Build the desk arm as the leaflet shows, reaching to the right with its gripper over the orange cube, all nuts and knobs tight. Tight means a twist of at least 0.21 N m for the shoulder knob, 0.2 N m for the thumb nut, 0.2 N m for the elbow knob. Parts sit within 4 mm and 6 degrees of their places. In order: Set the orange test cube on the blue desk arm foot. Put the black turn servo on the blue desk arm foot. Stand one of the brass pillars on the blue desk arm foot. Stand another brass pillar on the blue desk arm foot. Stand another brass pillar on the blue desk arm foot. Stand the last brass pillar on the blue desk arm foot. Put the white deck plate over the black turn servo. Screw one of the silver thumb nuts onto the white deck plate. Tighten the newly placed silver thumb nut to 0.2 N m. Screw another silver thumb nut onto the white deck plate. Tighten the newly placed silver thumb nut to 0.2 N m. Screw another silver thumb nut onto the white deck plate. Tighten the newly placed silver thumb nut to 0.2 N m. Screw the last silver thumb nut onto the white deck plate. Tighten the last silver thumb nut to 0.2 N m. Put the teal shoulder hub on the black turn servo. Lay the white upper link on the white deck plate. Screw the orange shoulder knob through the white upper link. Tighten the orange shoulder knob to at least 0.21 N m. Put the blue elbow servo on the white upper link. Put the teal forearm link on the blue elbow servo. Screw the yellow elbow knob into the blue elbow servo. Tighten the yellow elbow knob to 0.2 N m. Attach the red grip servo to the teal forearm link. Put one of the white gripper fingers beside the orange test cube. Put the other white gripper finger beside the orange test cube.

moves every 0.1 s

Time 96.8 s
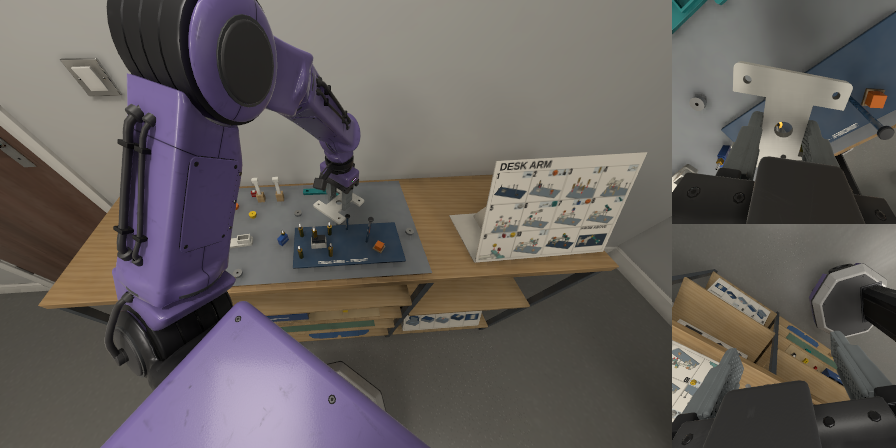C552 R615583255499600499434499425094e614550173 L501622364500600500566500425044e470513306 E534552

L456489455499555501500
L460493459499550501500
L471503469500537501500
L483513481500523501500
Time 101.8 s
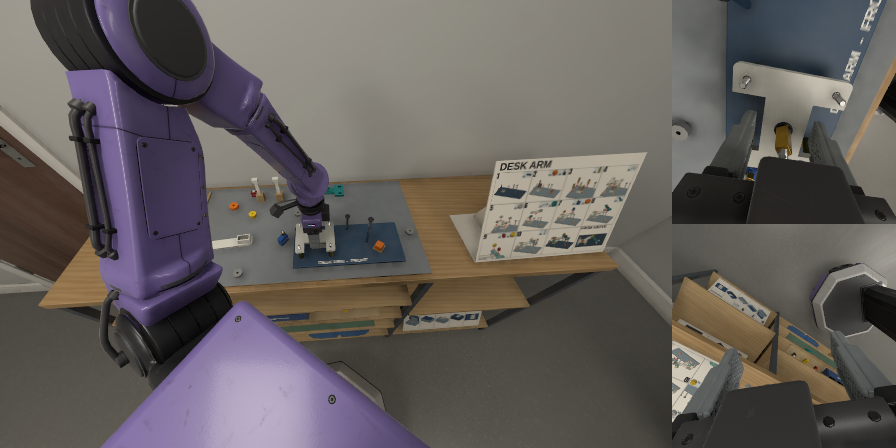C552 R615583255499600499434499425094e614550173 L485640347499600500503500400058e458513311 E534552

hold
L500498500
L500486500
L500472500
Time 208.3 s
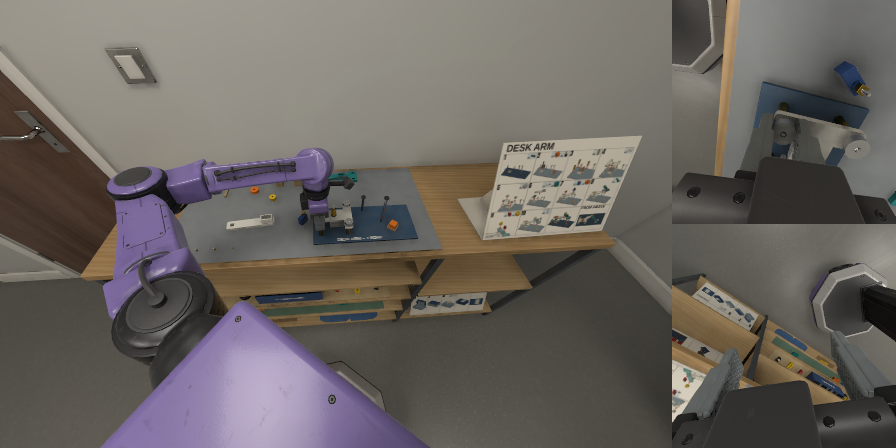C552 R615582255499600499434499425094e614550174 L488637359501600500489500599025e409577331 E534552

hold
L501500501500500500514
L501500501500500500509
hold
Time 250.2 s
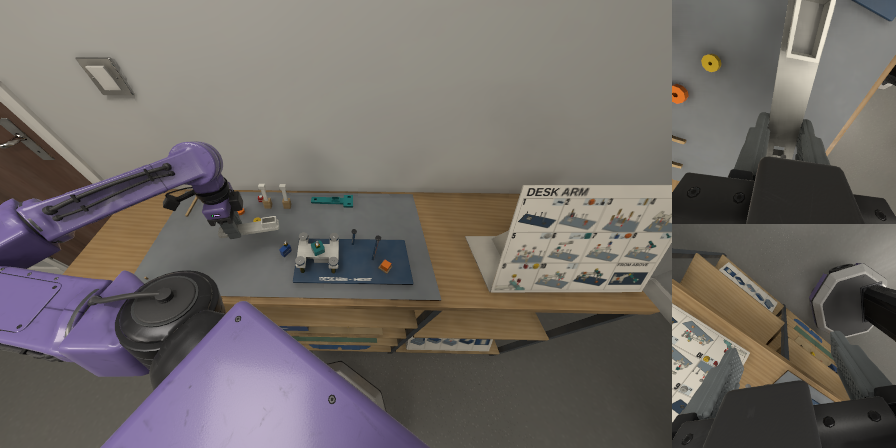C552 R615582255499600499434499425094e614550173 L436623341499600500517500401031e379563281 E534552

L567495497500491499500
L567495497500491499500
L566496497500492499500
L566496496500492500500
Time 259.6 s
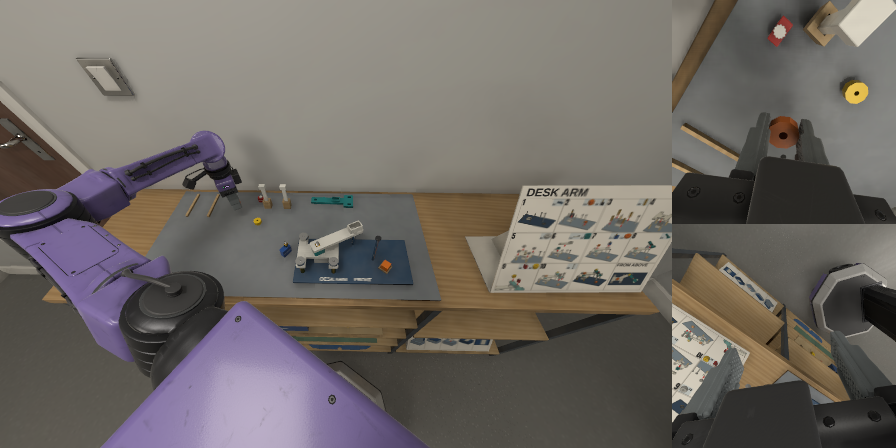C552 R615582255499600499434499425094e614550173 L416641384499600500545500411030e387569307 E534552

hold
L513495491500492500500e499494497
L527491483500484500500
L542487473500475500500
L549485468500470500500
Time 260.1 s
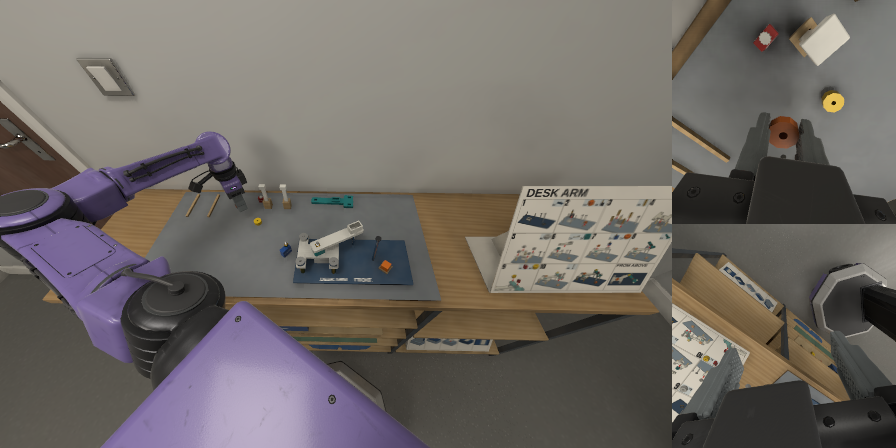C552 R615582255499600499434499425094e614550173 L424639379499600500559501419030e387567306 E534552

L552484465499468500500
L553484465499467500500
L553484465499467499500
L553483465499466499500
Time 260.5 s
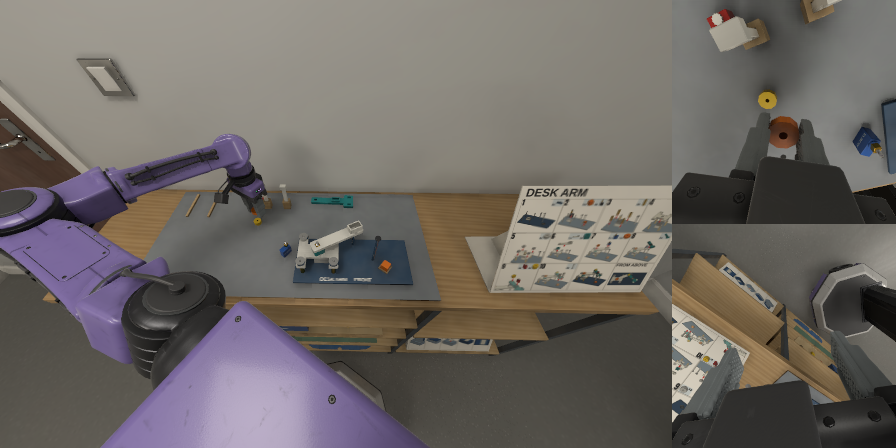C552 R615583255499600499434499425094e614550174 L439634369499600500582501443030e386566305 E534552

L553483464499467499500
L553483464499467500500
L554484464500467500500
L554484465500466500500
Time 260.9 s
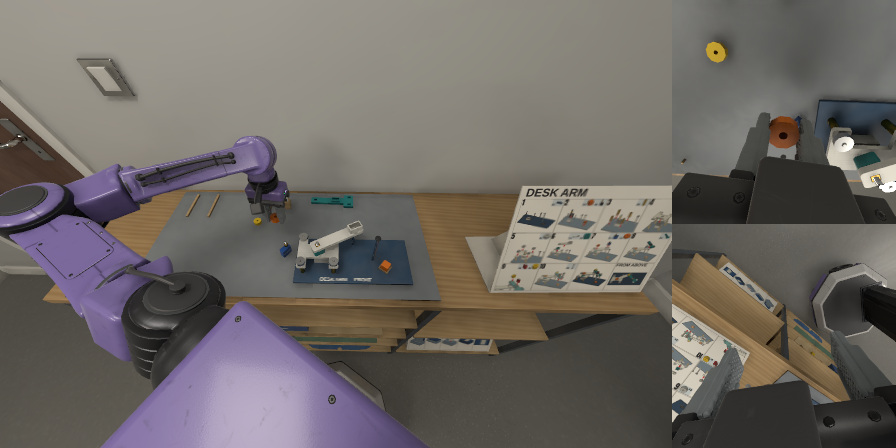C552 R615582255499600499434499425094e614550174 L457628357499600499598501480030e388568310 E534552

L554484465500466499500
L553484465499467499500
L551484467499468499500
L546487470499471500500
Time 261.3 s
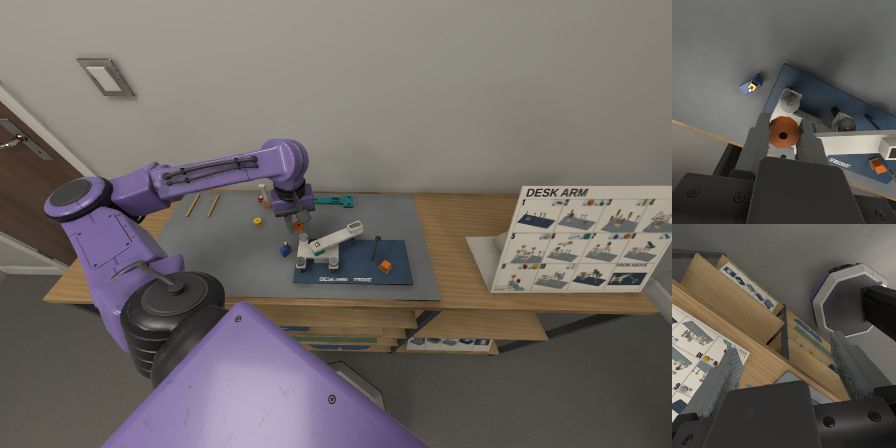C552 R615582255499600499434499425094e614550174 L478622343500600499597500524030e396574321 E534552

L536495477500477500500
L524505484500485500500
L512512491500492500500
L504512496
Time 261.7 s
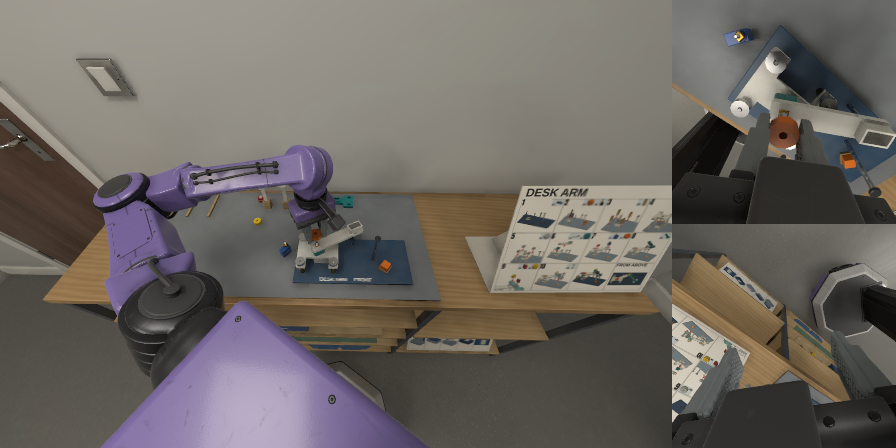C552 R615583255499600499434499425094e614550173 L488622336500600499589501545030e404578328 E534552

L501508499
L500504500
hold
hold
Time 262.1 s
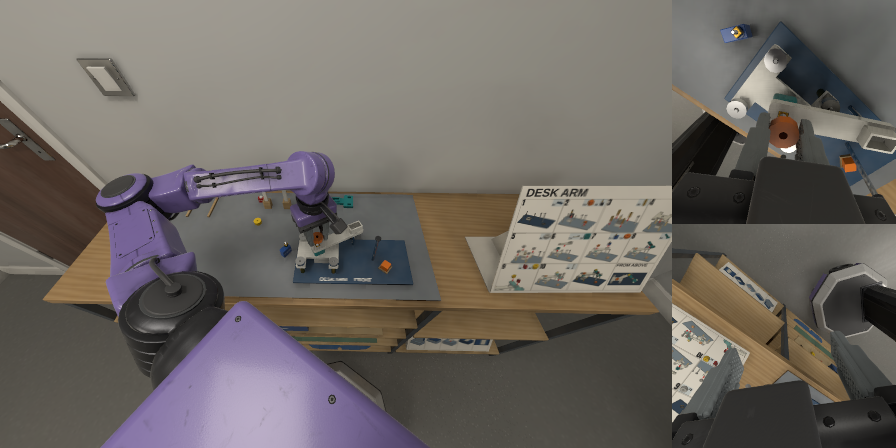C552 R615583255499600499434499425094e614550173 L488624336500600499589500546030e404579328 E534552

hold
L499503499
L499506499
L499509499
L499509500
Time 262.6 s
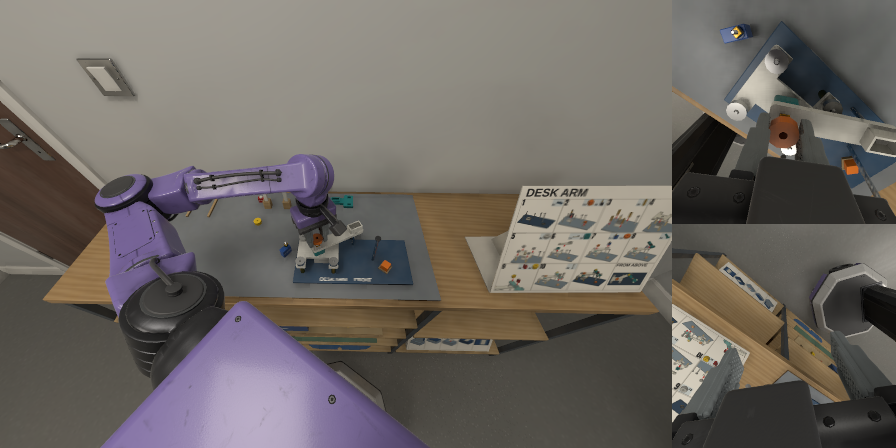C552 R615582255499600499434499425094e614550173 L488626336500600499589501546030e404579328 E534552

L500507500
hold
hold
L500500499
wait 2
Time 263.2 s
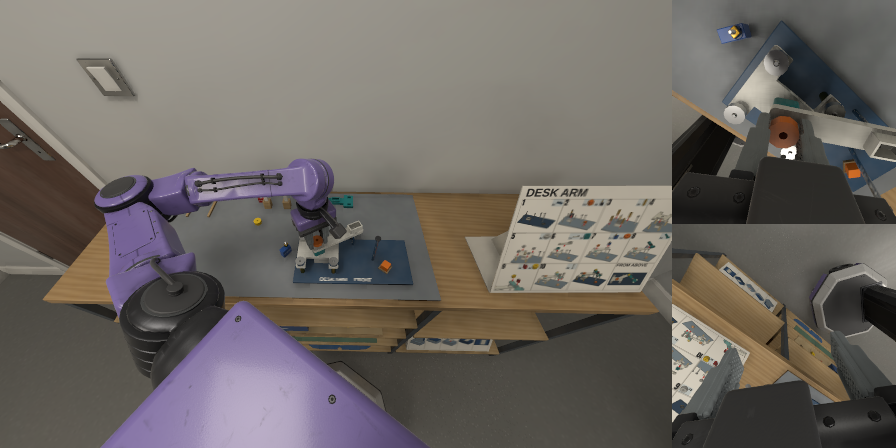C552 R615582255499600499434499425094e614550173 L488628336500600499589500545030e404579327 E534552

L500503501
L500505501500504500500
L500505501500523500500
L500502500500545500500
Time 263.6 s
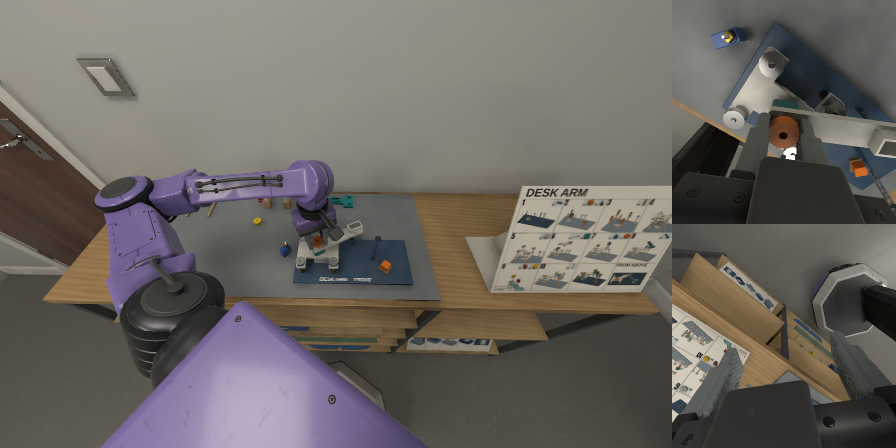C552 R615582255499600499434499425094e614550174 L488629336500600499594500533030e404579327 E534552

L500501500500562500500
L500501500500569500500
L500501500500570500500e501503500
L500501500500570500500
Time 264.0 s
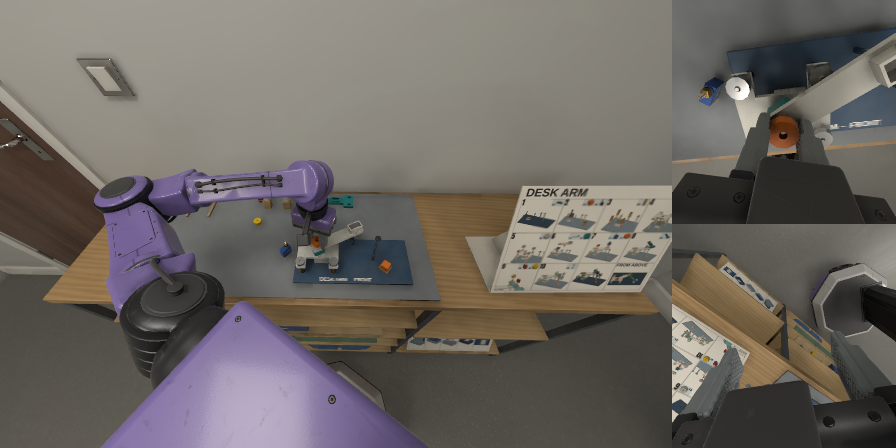C552 R615582255499600499434499425094e614550173 L488629335500600499593500464030e404579327 E534552

L500501500500570500500
L500501500500570500500e502504500
L500501500500570500500
L500501500500570500500
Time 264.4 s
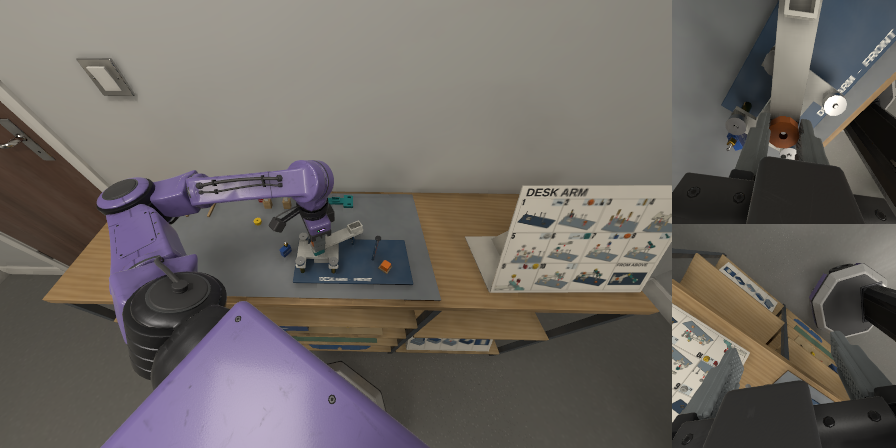C552 R615582255499600499434499425094e614550174 L487629334499600500526500403030e404580327 E534552

L500501500500570500500
L500501500500570500500
L500501500500570500500
L500501500500570500500
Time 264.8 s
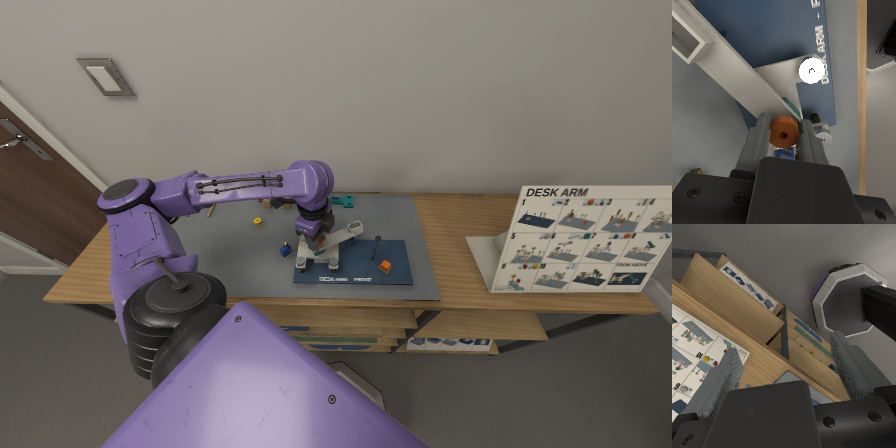C552 R615582255499600499434499425094e614550174 L487629335499600500445500416030e404580327 E534552

L500501501500570500500
L500501501500569500500
L500500501500569500500
L500500501501569500500
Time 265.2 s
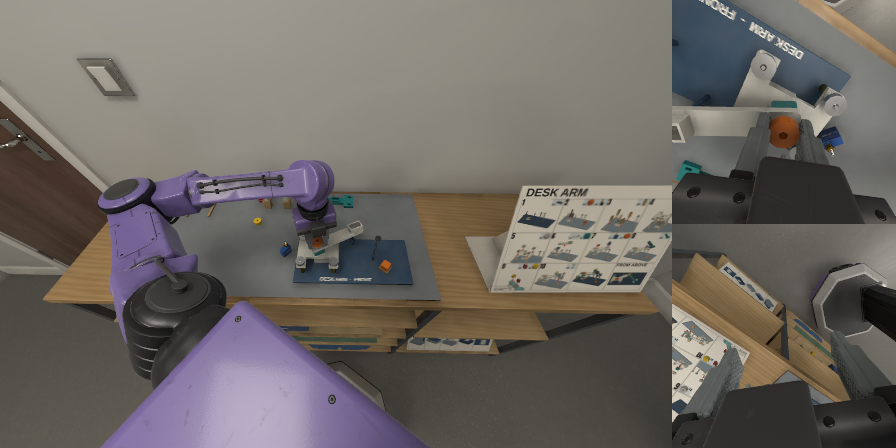C552 R615582255499600499434499425094e614550174 L486629335500600500401500484030e404580328 E534552

L500500500501570500500
L500500500500570500500
L500500501500570500500
L500500501500569500500
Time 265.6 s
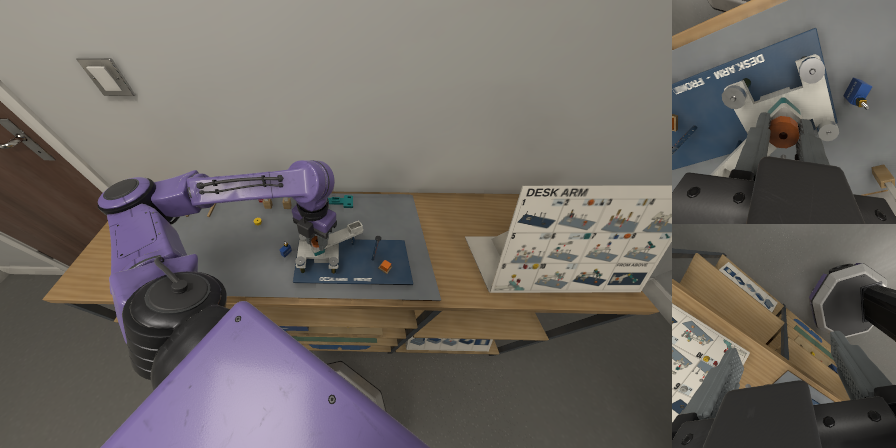C552 R615582255499600499434499425094e614550174 L486629336500600500422500563030e404580327 E534552

L500500501500569500500
L500500500500569500500
L500500500500570500500
L500500500500566500500
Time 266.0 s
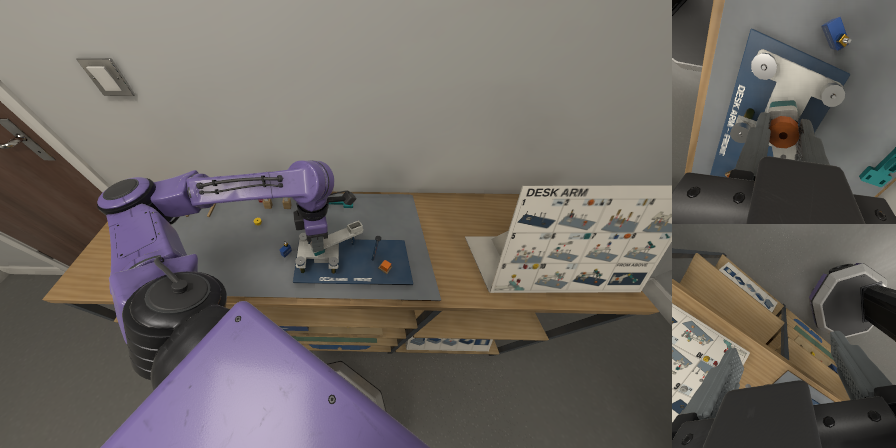C552 R615582255499600499434499425094e614550173 L487629336501600500495500600030e404580327 E534552

L500500500500546500500
L500500500500524500500
hold
hold
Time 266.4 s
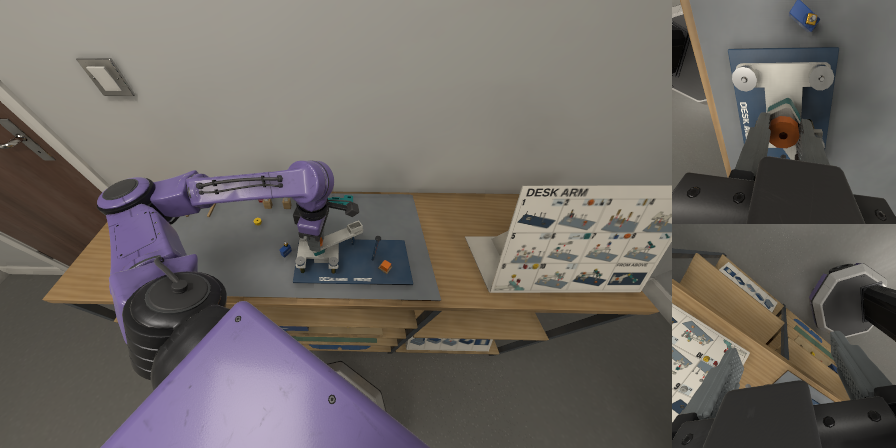C552 R615582255499600499434499425094e614550173 L487629336501600500525500597030e404580327 E534552

hold
L500500500500500500514
L500500500500500500511
hold
hold
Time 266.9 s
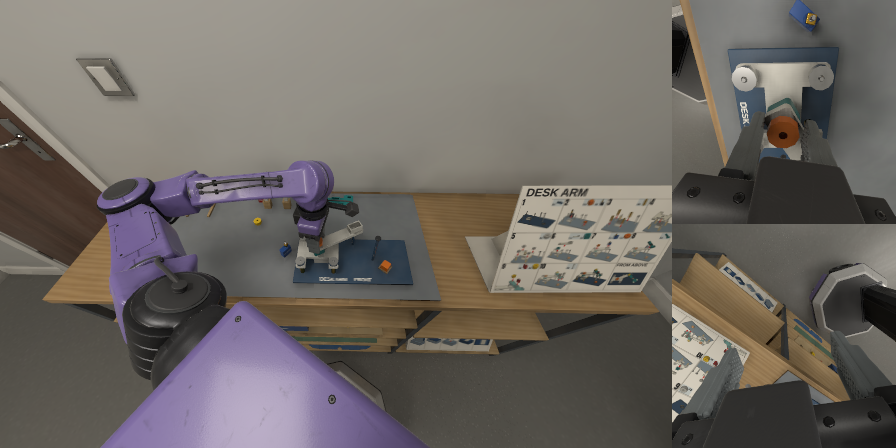C552 R615582255499600499434499425094e614550173 L487629336501600500525500597041e404580327 E534552

L500500500500496500500
L500500500500476500500
L500500500500453500500
L500500500500436500500e500499500
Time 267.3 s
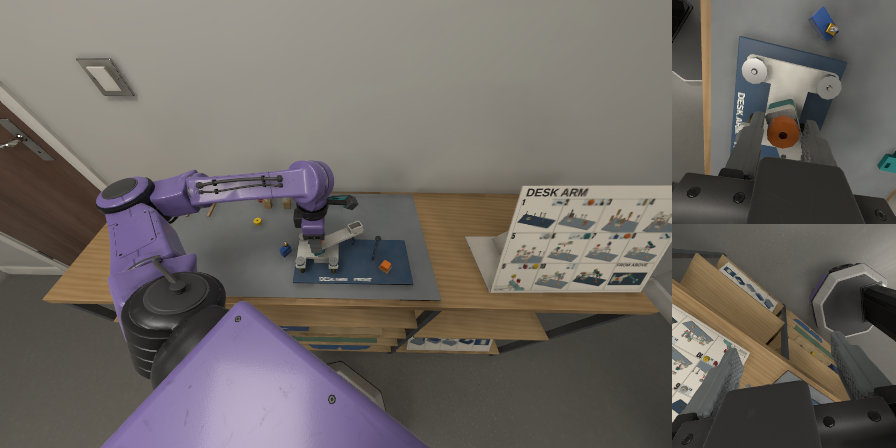C552 R615582255499600499434499425094e614550173 L487629336501600500502500600041e404580327 E534552

L500500500500430500500
L500500500500429500500
L500500500500429500500
L500499500500429500500
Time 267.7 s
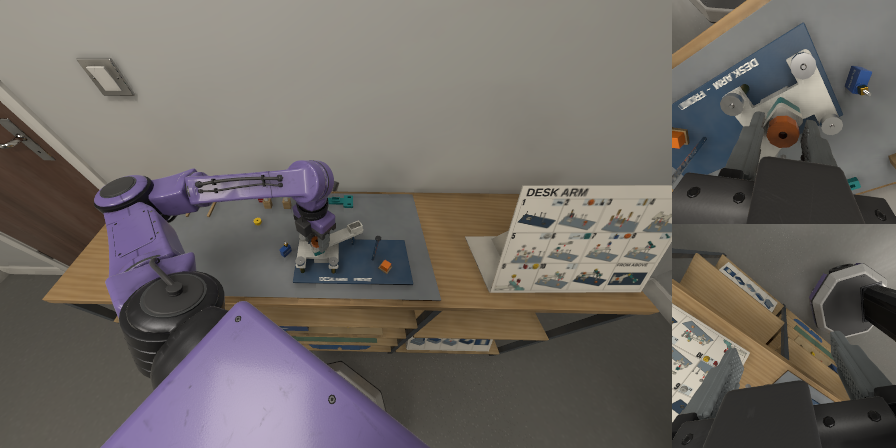C552 R615582255499600499434499425094e614550173 L486629336501600500420500559041e404579327 E534552

L500499500500429500500e501499500
L500499500500429500500
L500500500500429500500
L500500500500429500500
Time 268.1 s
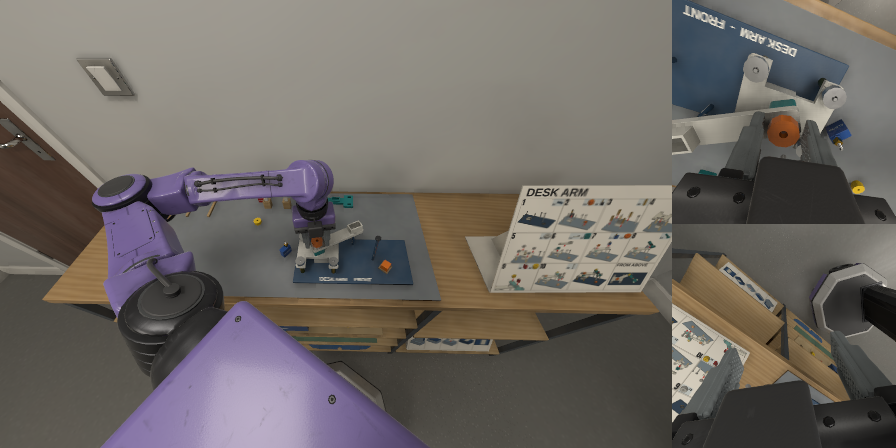C552 R615582255499600499434499425094e614550173 L486629335500600501401500489041e404578327 E534552

L500500500500429500500
L500500500500429500500e501500500
L500500500500429500500
L500500500500429500500
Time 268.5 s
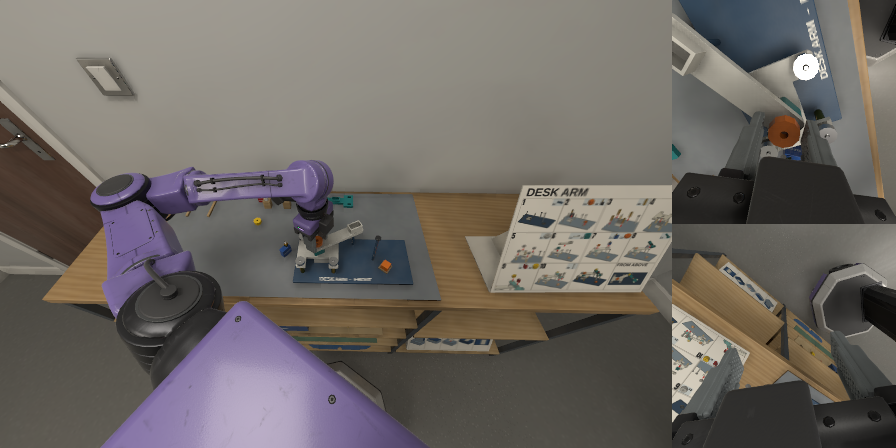C552 R615582255499600499434499425094e614550173 L487629335500600501452501412041e404578327 E534552

L500500500500429500500
L500500500500429500500
L500500500499429500500
L500500500499429500500e499501499
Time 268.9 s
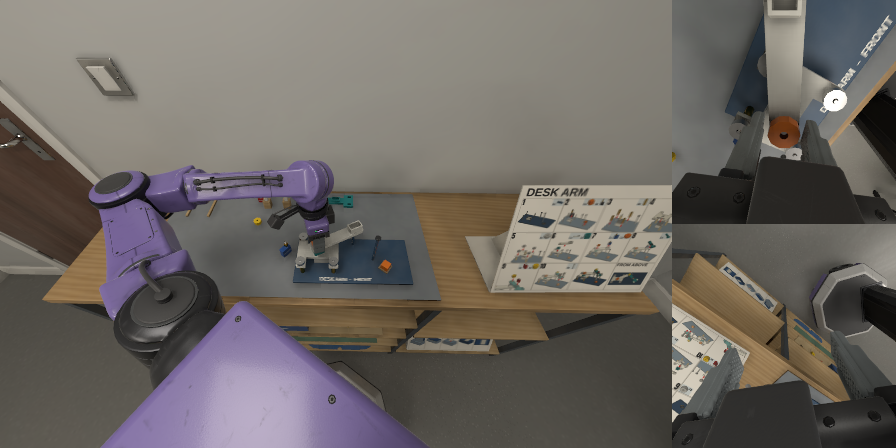C552 R615582255499600499434499425094e614550174 L487629335499600500525501403041e404576327 E534552

L500500500499429500500
L500500500500429500500
L500500500500432500500
L500500500500452500500
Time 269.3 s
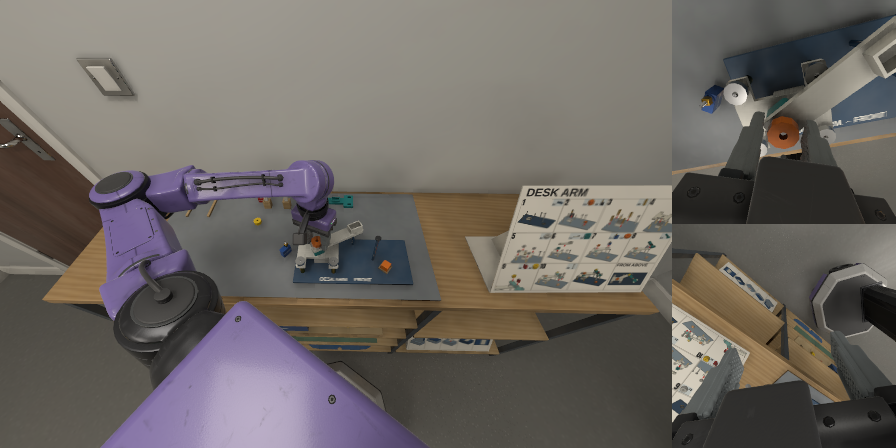C552 R615582255499600499434499425094e614550173 L488629335500600499593500463041e404576327 E534552

L499500500500475500460
hold
hold
L500500500
L500500500500505500500
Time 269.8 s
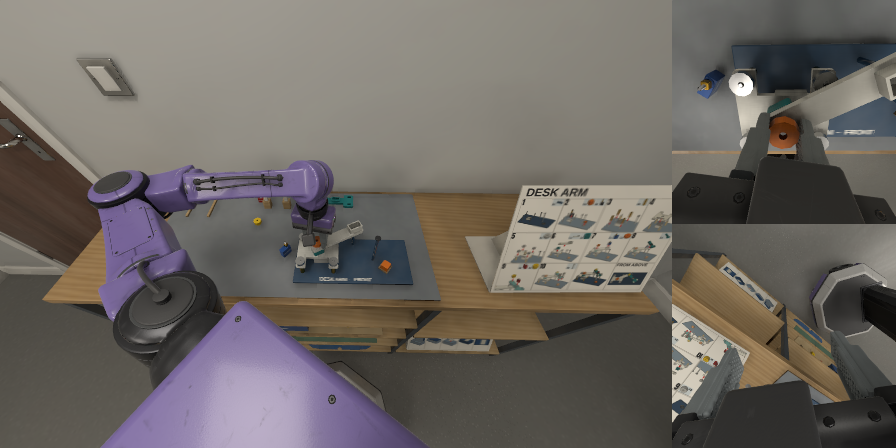C552 R615582255499600499434499425094e614550173 L488629335500600499597500476030e403576327 E534552

L500500500500524500500
L500500500500547500500
L500500500500564500500e501505499
L500500500500570500500
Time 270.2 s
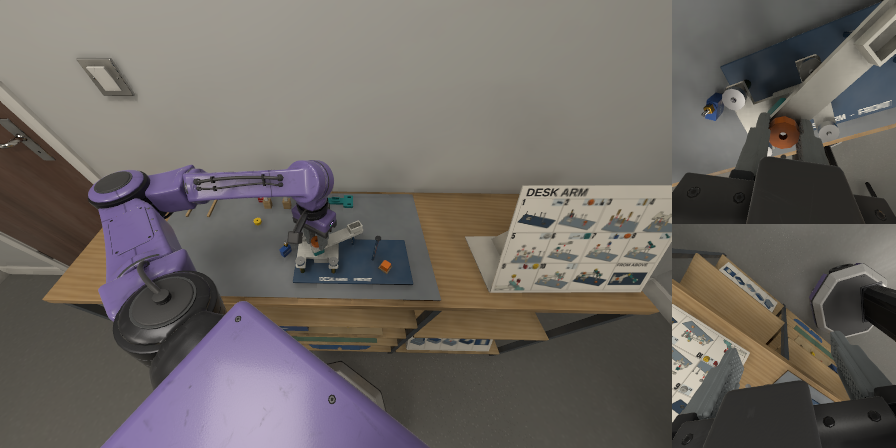C552 R615582255499600499434499425094e614550173 L488629335499600499583500445030e404576327 E534552

L500500500500571500500
L500500500500571500500
L499500500500571500500
L499500500500571500500
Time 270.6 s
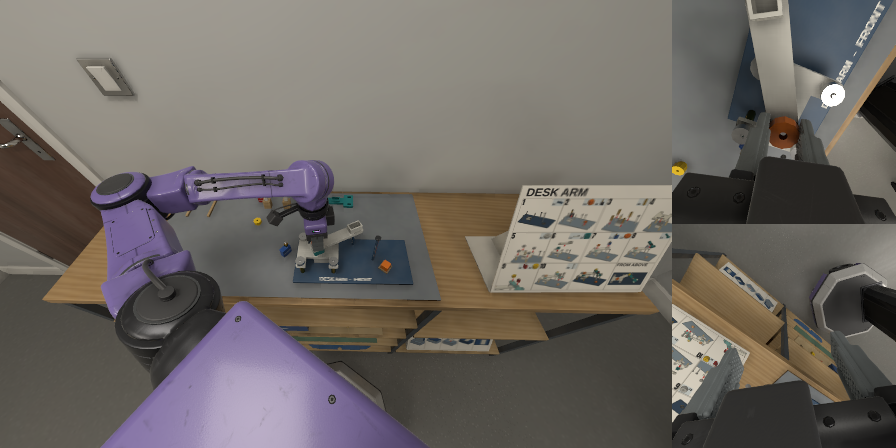C552 R615582255499600499434499425094e614550174 L487629335499600500503500400030e404577327 E534552

L499500500500571500500
L499500500500571500500e500504499
L499500500501571500500
L499500501501571500500
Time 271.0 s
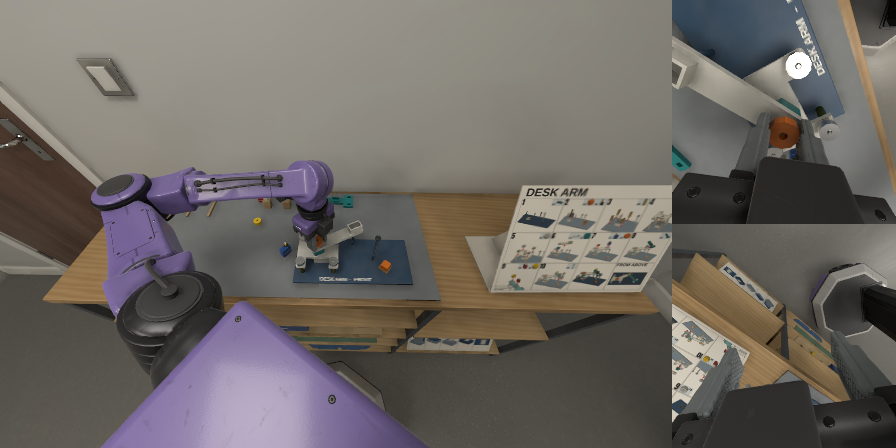C552 R615582255499600499434499425094e614550174 L487629335500600500434500425030e403578327 E534552

L499500501501572500500
L499500501500572500500
L500500501501571500500e502505500
L500500501501571500500
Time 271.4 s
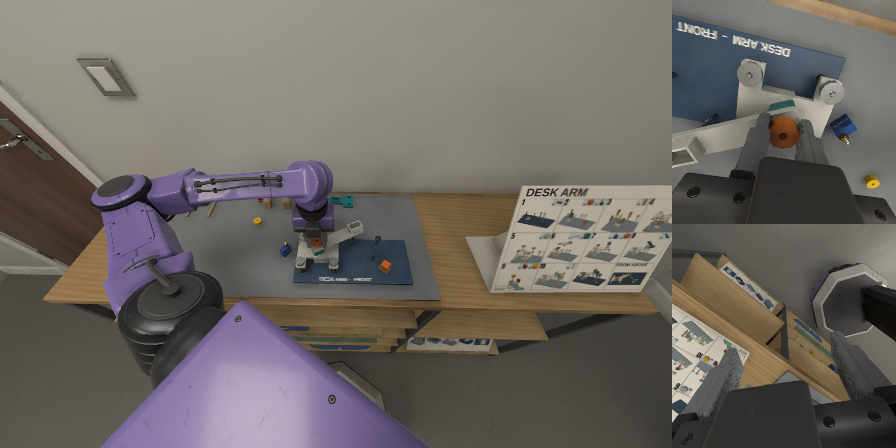C552 R615582255499600499434499425094e614550174 L486629335501600500401501512030e403578327 E534552

L500500501501571500500
L500500501501571500500
L500500501501571500500
L500500501501571500500
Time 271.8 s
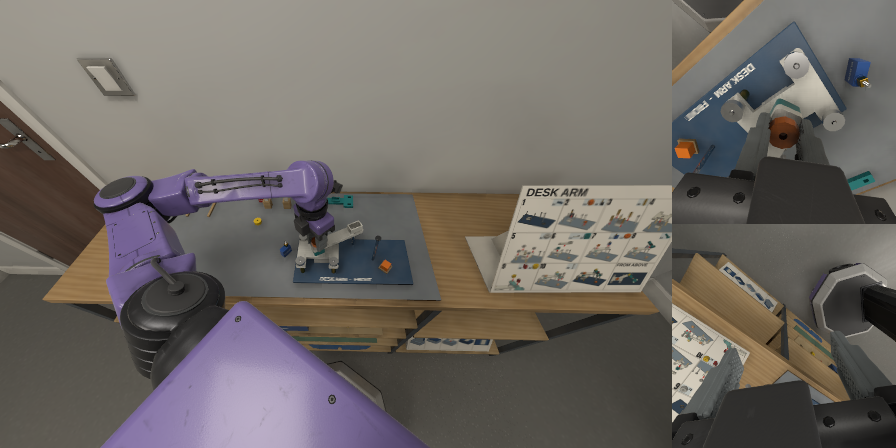C552 R615582255499600499434499425094e614550174 L486629336501600500444501583030e404579327 E534552

L501499501501572500500e500504500
L501499501500568500500
L501499500500548500500
hold
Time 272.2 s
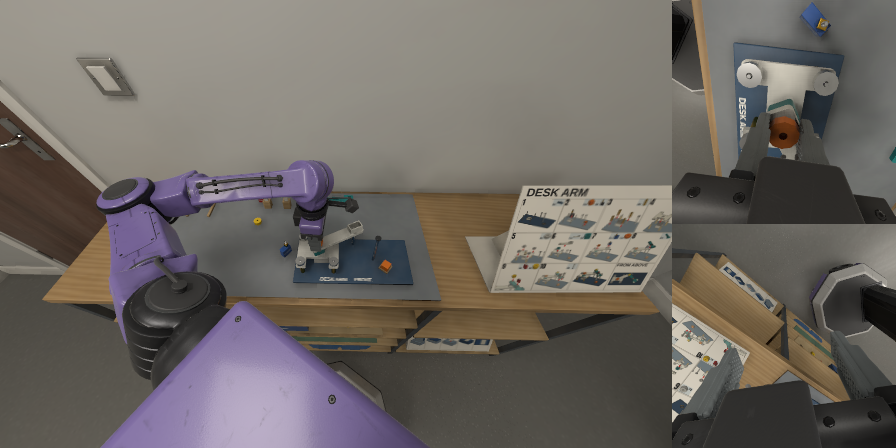C552 R615582255499600499434499425094e614550173 L487629336501600499519501598030e404580327 E534552

L501499500501507500500
hold
hold
L501499500500500500514
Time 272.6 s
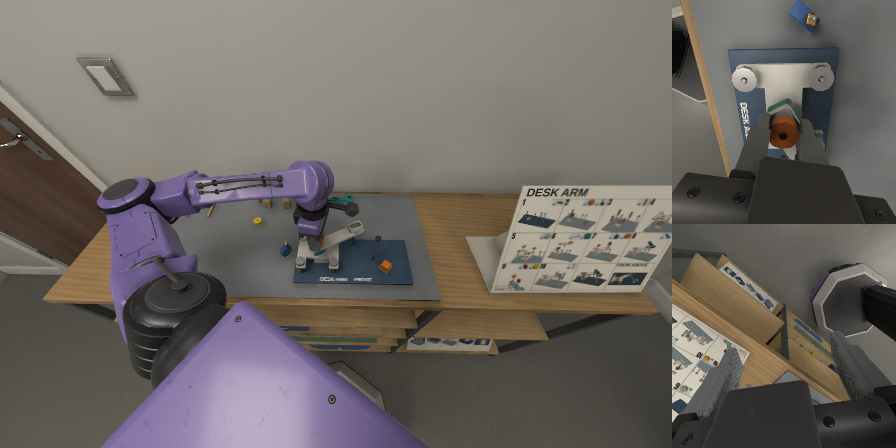C552 R615582255499600499434499425094e614550173 L487629336500600499525501597030e404580327 E534552

L501499500500500500511
L500500500500496500500
L500500500500476500500
L499500500500453500500
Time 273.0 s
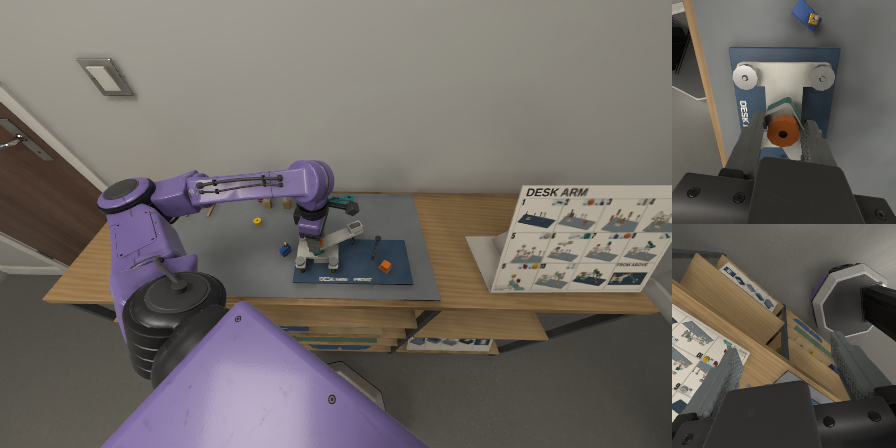C552 R615582255499600499434499425094e614550173 L487629336501600499518501598041e404580327 E534552

L500500500500436500500
L500500500501430500500e498500499
L500500500501429500500
L500500500500429500500
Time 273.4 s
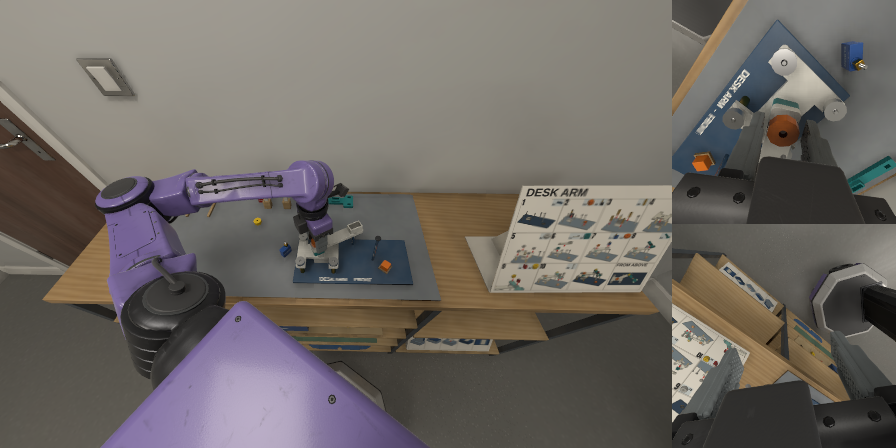C552 R615582255499600499434499425094e614550173 L487629336501600500452500588041e404580327 E534552

L500500500500429500500
L500500500500429500500
L500500499500429500500
L500500499500429500500e500500500
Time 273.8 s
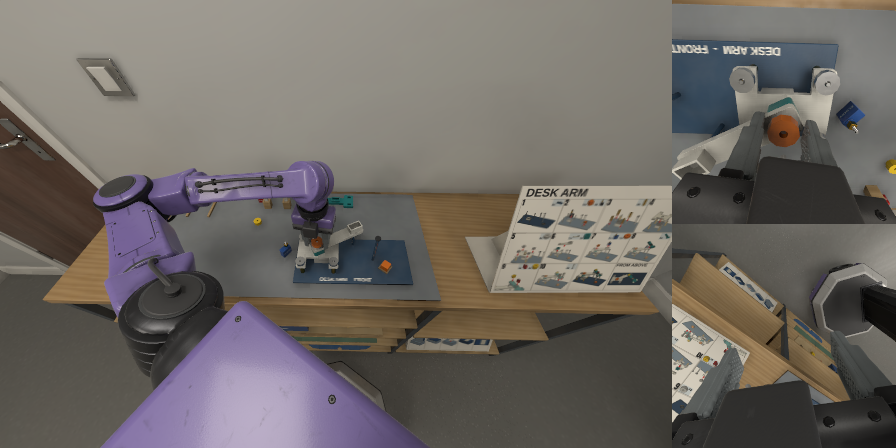C552 R615583255499600499434499425094e614550173 L486629336500600501401500510041e404578327 E534552

L500500500500429500500
L500500500500429500500
L500500500500429500500
L500500500500429500500
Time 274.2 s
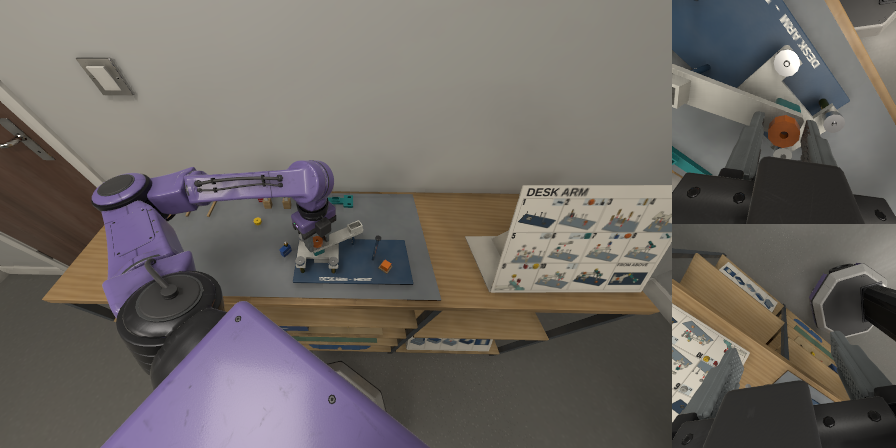C552 R615582255499600499434499425094e614550173 L487629335500600501427500432041e404578327 E534552

L500500500500429500500
L500499500500429500500e501500500
L500499500500428500500
L499500500500428500500
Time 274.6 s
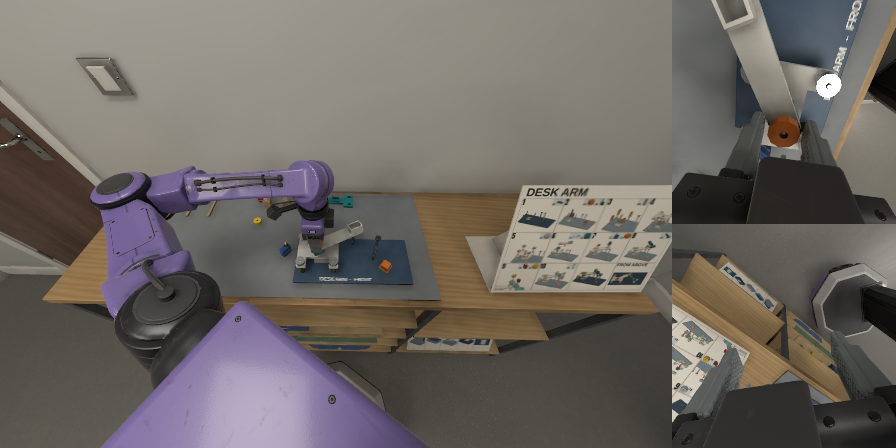C552 R615582255499600499434499425094e614550174 L487629334499600501504501400041e404577327 E534552

L499500500500429500500
L500500500500429499500
L500500500500429499500
L500500500500433500500e500501499
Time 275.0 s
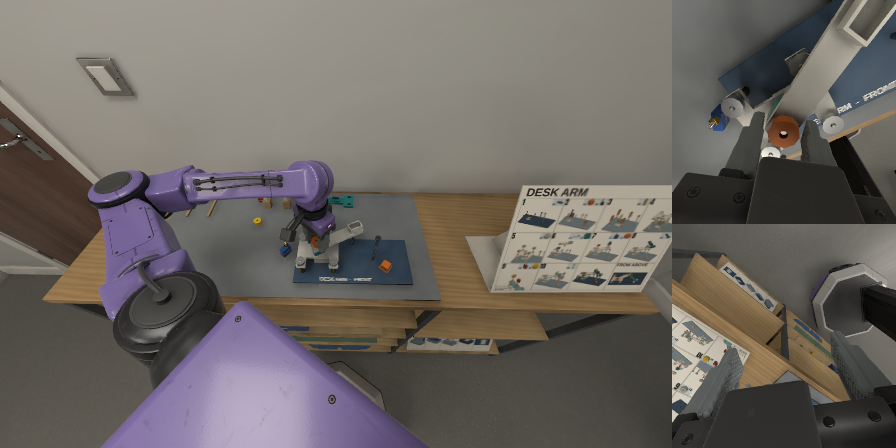C552 R615582255499600499434499425094e614550173 L488629335499600500578500438041e403576327 E534552

L500500500500453500500
L500500500500476500460
L500500500
hold
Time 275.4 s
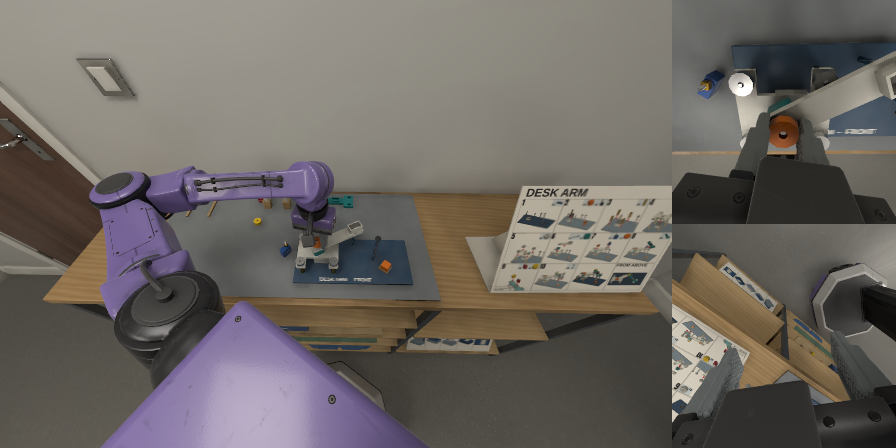C552 R615583255499600499434499425094e614550173 L488629335499600500597501475030e404577327 E534552

hold
L500499500500504500500
L500499500500524500500
L500499500499546500500
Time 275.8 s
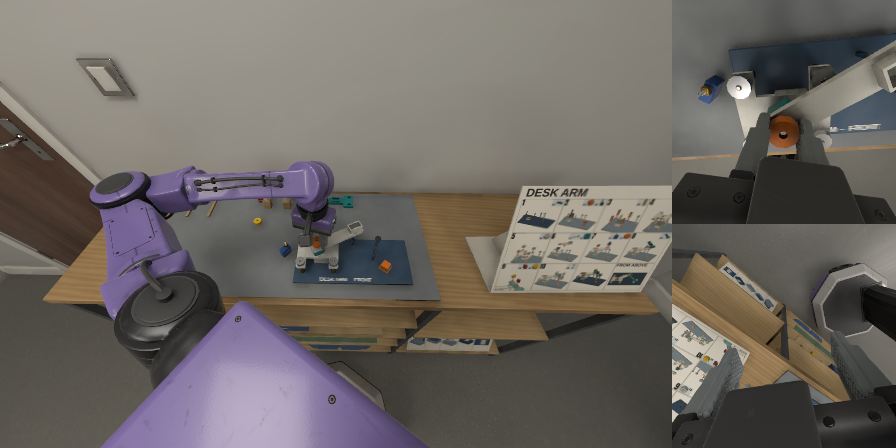C552 R615582255499600499434499425094e614550173 L488629335499600500592501461030e404577327 E534552

L500499500500564500500
L500500500500569500500
L500500500500571500500e500504499
L500500500500571500500
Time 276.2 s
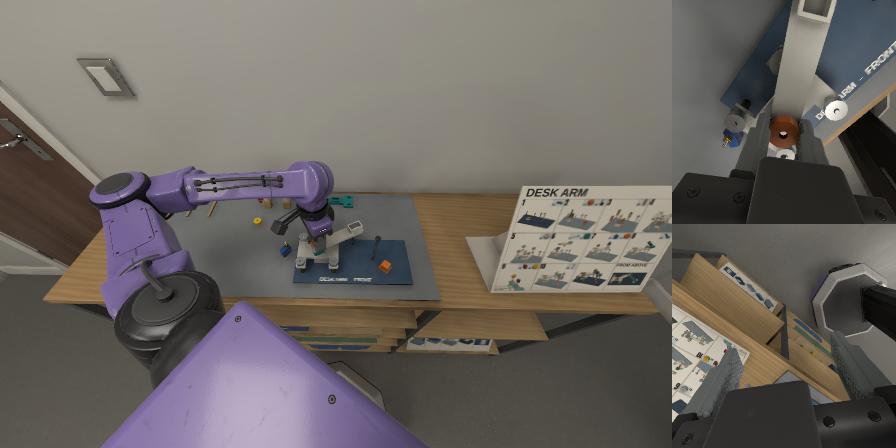C552 R615582255499600499434499425094e614550173 L488629335499600500534500406030e404577327 E534552

L500499500500571500500
L500499500500571500500
L500499500500571500500
L500499500500572500500
